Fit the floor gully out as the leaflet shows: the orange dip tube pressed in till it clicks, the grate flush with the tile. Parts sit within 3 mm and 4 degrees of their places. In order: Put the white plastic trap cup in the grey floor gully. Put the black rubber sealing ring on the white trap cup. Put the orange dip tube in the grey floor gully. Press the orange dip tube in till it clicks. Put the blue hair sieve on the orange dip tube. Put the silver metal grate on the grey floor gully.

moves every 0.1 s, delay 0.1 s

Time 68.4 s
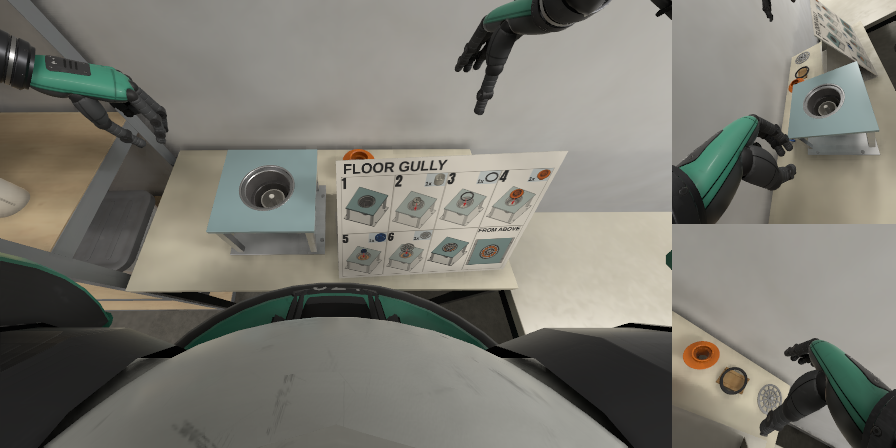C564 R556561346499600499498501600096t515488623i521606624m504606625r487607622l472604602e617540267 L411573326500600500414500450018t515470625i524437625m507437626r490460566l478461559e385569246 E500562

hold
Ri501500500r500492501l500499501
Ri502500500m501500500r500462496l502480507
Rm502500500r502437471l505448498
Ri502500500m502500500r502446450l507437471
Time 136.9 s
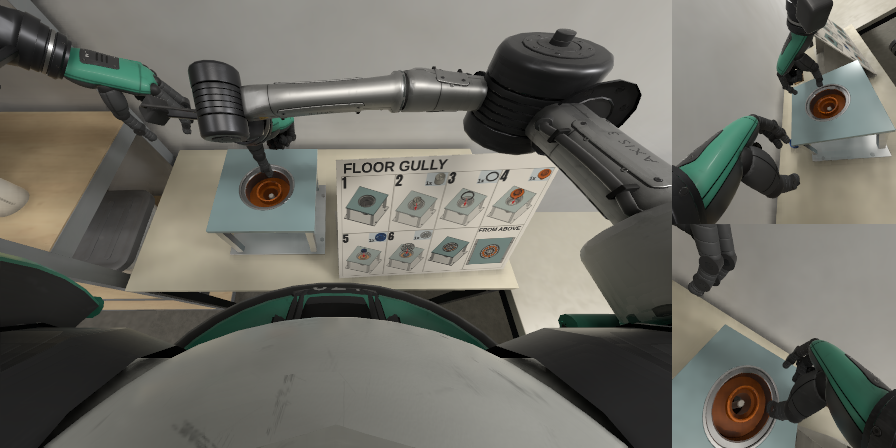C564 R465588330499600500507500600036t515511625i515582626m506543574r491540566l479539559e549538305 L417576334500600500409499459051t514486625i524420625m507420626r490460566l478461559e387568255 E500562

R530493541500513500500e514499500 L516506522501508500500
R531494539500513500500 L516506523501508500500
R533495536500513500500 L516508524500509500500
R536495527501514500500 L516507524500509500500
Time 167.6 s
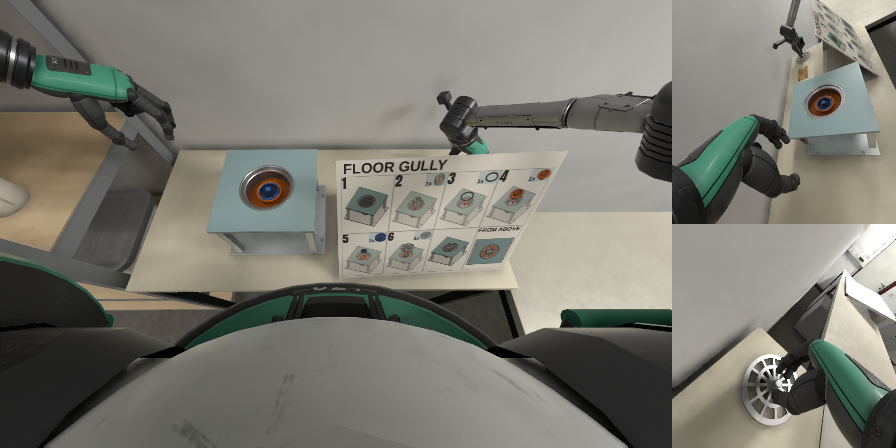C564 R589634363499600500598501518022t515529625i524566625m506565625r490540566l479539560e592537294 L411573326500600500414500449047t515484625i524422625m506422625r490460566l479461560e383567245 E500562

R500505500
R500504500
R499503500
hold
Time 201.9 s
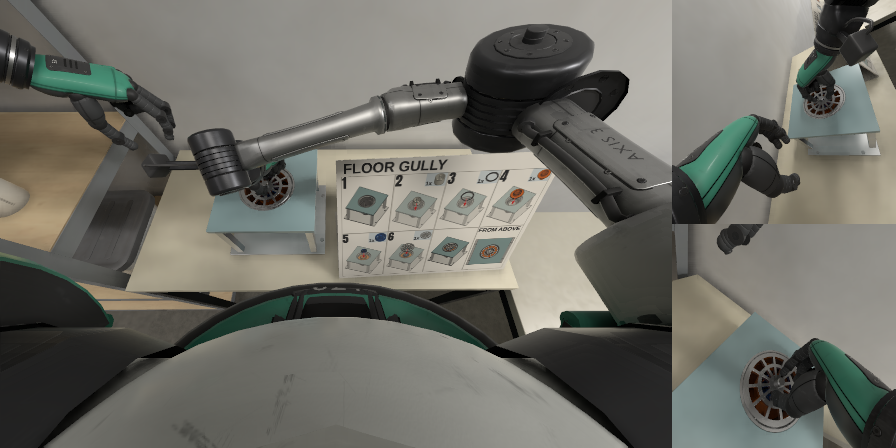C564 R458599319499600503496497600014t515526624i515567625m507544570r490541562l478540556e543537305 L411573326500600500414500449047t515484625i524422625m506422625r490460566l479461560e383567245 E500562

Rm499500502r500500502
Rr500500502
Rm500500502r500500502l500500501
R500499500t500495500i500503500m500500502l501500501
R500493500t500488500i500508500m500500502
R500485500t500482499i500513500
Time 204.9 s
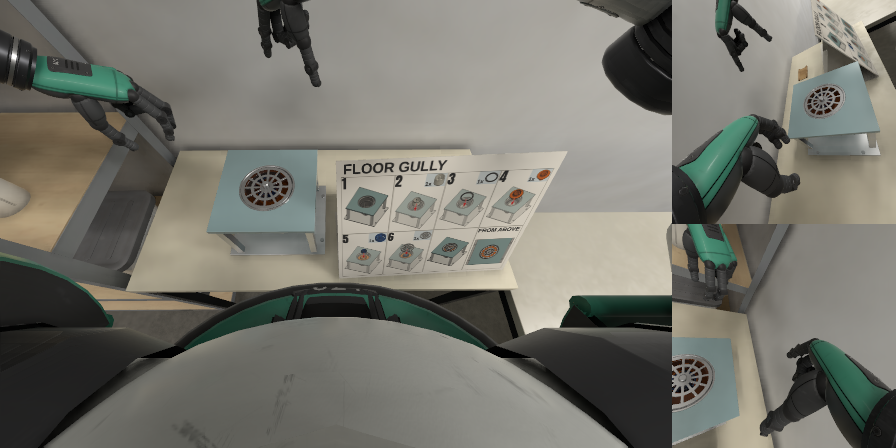C564 R476556351496600501422497563071t515488623i515605624m506544574r490541566l479539560e575523303 L411573326500600500414500449047t515484625i524422625m506422625r490460566l479461560e383567245 E500562

hold
hold
hold
hold
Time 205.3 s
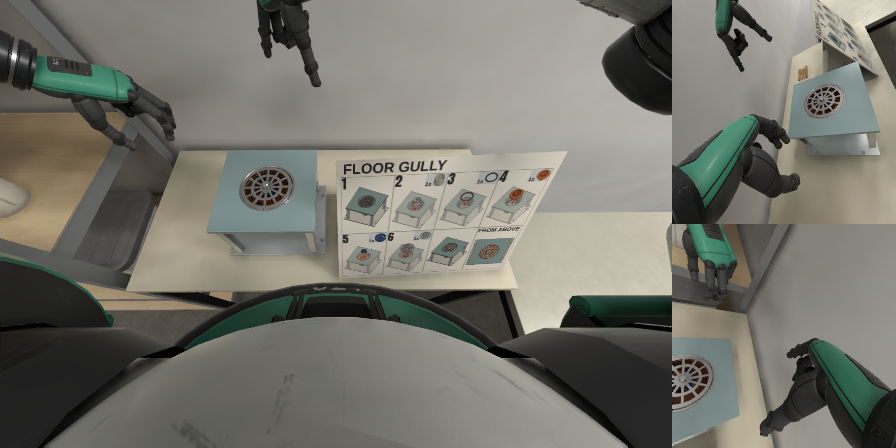C564 R476556351496600501423497563071t515488623i515605624m506544574r490541566l479539560e575523303 L411573326500600500414500449047t515484625i524422625m506422625r490460566l479461560e383567245 E500562

hold
hold
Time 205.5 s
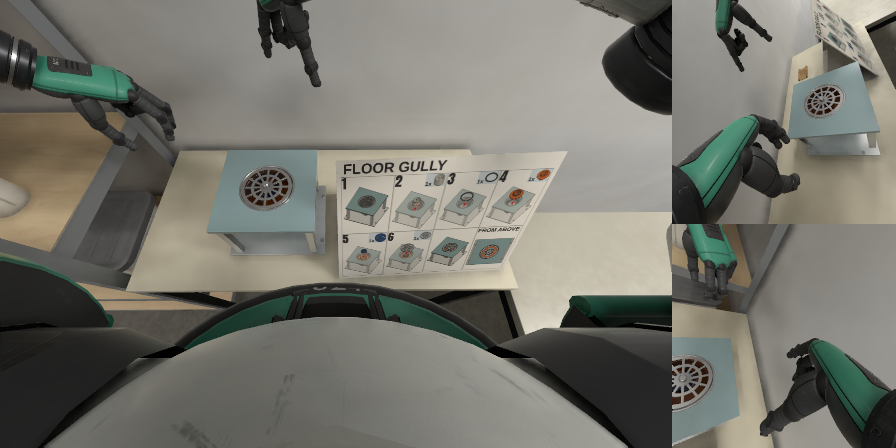C564 R476556351496600501423497563071t515488623i515605624m506544574r490541566l479539560e575523303 L411573326500600500414500449047t515484625i524422625m506422625r490460566l479461560e383567245 E500562

hold
hold
hold
hold
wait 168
done
